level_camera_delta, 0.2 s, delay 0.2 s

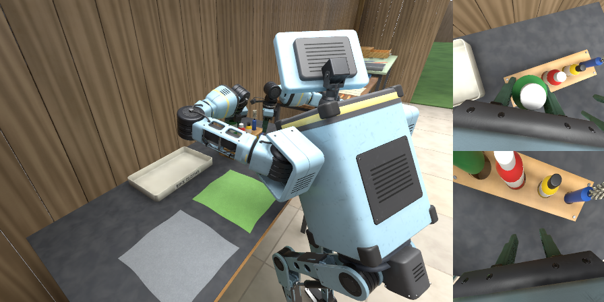R 190 525 1126, -12 99 6, 11 -5 99, 45. L 14 483 1076, -17 89 42, 93 0 37, 51. Base. Camera 646, -1 51 86, 100 3 0

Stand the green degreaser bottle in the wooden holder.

R500500500500500500500 L500508499500500500491 B500500500
